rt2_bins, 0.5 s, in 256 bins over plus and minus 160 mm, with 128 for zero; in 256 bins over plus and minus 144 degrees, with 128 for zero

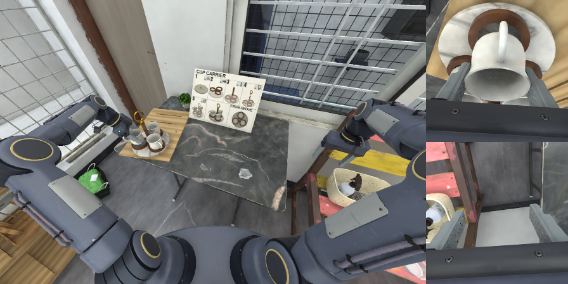R 376 -458 432, 0 0 -100, 41 91 0, 84. L 565 385 371, 15 -40 -91, 94 35 0, 68. Base. Head 0 48. Camera 51 0 898, 67 0 -75, 0 -100 0

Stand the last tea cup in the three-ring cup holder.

0 128 128 128 128 128 128 61 128 127 116 128 128 128 120 128 128 128 128 128
